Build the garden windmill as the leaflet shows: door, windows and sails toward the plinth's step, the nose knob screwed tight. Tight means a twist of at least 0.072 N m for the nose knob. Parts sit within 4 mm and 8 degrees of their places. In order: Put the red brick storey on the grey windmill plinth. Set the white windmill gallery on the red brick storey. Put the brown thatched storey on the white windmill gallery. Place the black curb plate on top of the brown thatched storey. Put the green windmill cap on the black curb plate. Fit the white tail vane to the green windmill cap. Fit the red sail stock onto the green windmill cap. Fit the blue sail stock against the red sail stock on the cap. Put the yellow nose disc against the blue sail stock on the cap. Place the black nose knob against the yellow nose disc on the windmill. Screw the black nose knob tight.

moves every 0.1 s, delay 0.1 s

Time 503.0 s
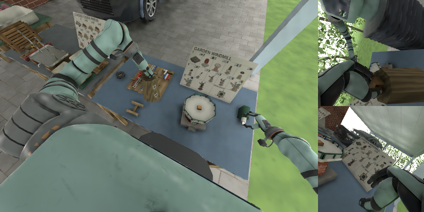C562 R617643302480592533510468594036t512515604i518563605m503564605e621586198 L486598350530592524435501576018t516478604i518447606m504447605e408581321 E528560

L548484482500515499500
L548485482500516499500
L547485482500517499500
L547486483499517499500t500473489
L548490484500517499500
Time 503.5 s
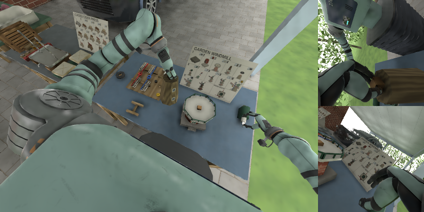C562 R617643302480592533510468594036t512515604i518563605m503564605e621586198 L515590340536592512463502593018t516478604i518447606m504447605e432579335 E528560

L549494484500517499500e559496507
L549498485500517499500
L549501486500517499500
L547505487500517498500
L543509488500515498500
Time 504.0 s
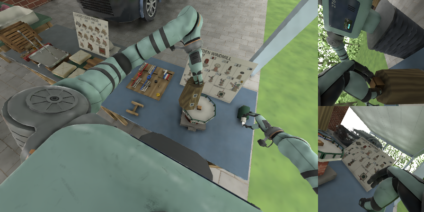C562 R616643302479592534510468594036t512515604i518563605m503564605e621586197 L540589332538592499492504600018t515478604i518447606m504447605e464575339 E528560

L533510490501512499500
L522508493501508499500
L510505496501504499500
L502503498501502499500
hold
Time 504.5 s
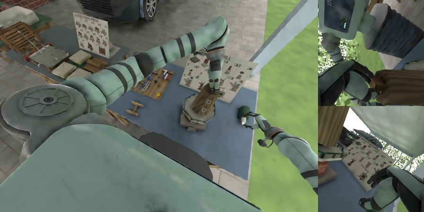C562 R616643302479592534510468594036t512515604i518563605m503564605e620586198 L560595327538592490516504599018t515478604i518447606m504447605e483572334 E528560

hold
hold
hold
hold
hold
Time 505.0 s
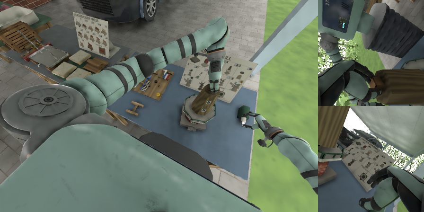C562 R616643302479592534510468594036t512515604i518563605m503564605e621586197 L560596327538592490517504599018t515478604i518447606m504447605e484573333 E528560

L496497500
hold
hold
hold
hold
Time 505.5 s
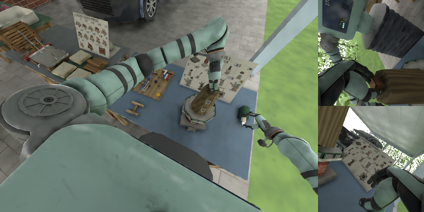C562 R616643302479592534510468594036t512515604i518563605m503564605e621586198 L560596327538592490517504599018t515478604i518447606m504447605e483573334 E528560

L498498500500501500500
L497500500500503500500t500473489
L497501500501505500500
L497502501501506500500
L498503500
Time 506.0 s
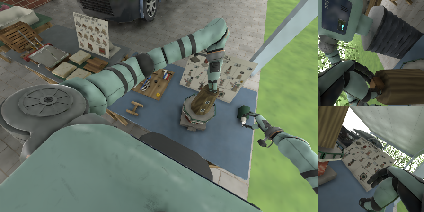C562 R616643302479592534510468594036t512515604i518563605m503564605e621586198 L559597327538592489521503598018t514477604i518447606m504447605e484572333 E528560

L498503499
L498497499
hold
L499498500
hold
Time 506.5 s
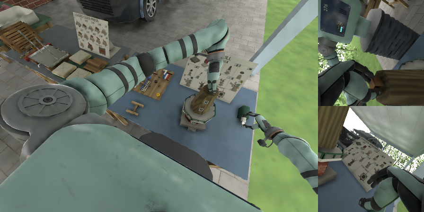C562 R616643302479592534510468594036t512515604i518563605m503564605e621586198 L559598328537592488524503597018t513477604i518447606m504446606e485572333 E528560

hold
hold
L498496499
L498494500
L498493500
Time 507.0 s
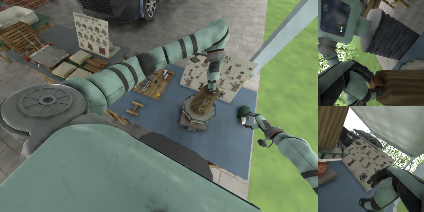C562 R616643302479592534510468594036t512515604i518563605m503564605e621586198 L559597328537592488524503597018t513477604i518447606m504446606e485572333 E528560

L498494499
hold
L498496499
Lt503473489
hold
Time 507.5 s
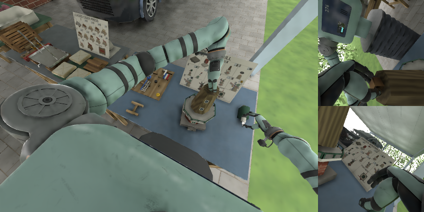C562 R616643302479592534510468594036t512515604i518563605m503564605e621586198 L559596328537592488524503597018t513477604i518447606m504446606e485571334 E528560

hold
L498499498500499499500
L498500497500498499500
L498501498500497500500
L498502498499497500500
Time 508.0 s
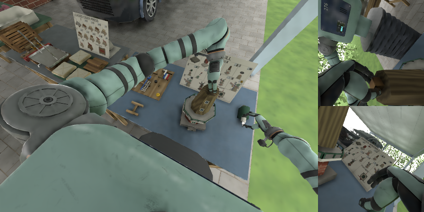C562 R616643302479592534510468594036t512515604i518563605m503564605e621586198 L559597327538592489522503598018t513477604i518447606m504446606e484572333 E528560

L498503498
L498503499500499500500
L498502499
L498502499
L499503499
